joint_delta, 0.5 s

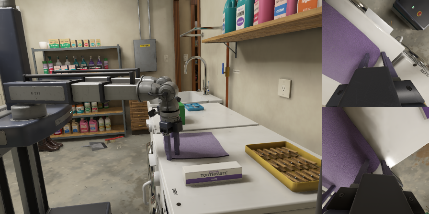R joints 23 111 111 3 -89 25, 633 -407 865, 4 4 -100, -74 -67 -6, 36. L joints -30 134 147 1 -87 -109, 648 -182 865, 4 -5 -100, -66 75 -6, 37. Torso joints 613. Camera 514 -1163 1216, 10 97 -22, 99 -12 -5

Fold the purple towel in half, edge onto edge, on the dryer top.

R493502502503501506478 L497504504499502504475
